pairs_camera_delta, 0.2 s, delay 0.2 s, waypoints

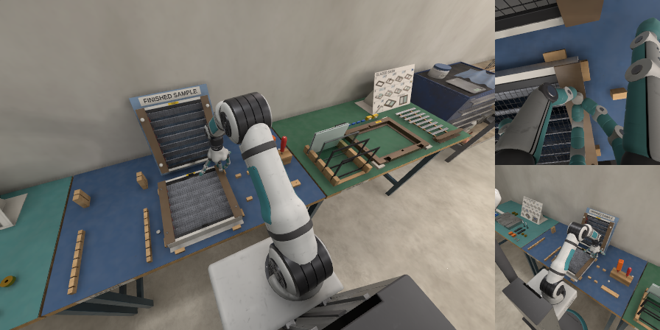R -147 10 990, 0 64 76, 75 51 -43, 13, tips 0 -15 147, 105 -34 136, 8 12 146, -8 12 147, -105 -35 136. Base. Camera 845, 0 -64 -77

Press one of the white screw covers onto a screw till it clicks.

position x=+0 y=+5 z=+5 rotation rx=+0.0 ry=+0.2 rz=-0.2 grip=-3 thumb thumb_x=+0 thumb_y=+1 thumb_z=-2 index index_x=+4 index_y=-1 index_z=-4 middle middle_x=+0 middle_y=-2 middle_z=-1 ring ring_x=+0 ring_y=-1 ring_z=-1 little little_x=-4 little_y=-1 little_z=-4 | base forward=+0 left=-1 turn_left=+0.0
